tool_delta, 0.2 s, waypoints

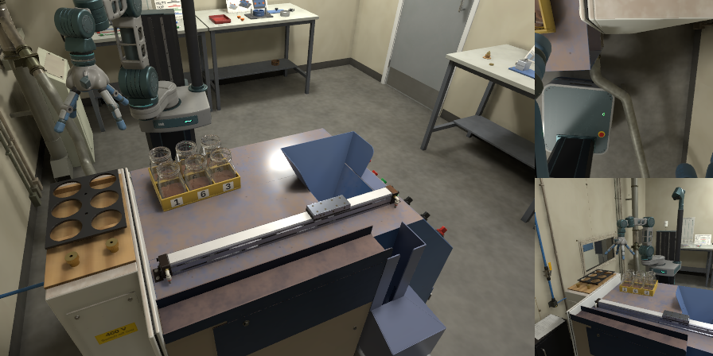R -501 497 913, -4 99 -12, -92 0 38, 160, tips 0 -93 158, 124 0 138, 0 93 158, -124 0 138. Base. Camera 696, 1 62 79, 100 -1 0

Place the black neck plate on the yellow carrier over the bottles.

R500499501500500500500t500500500i500500500m500500500r500500500 B555501524
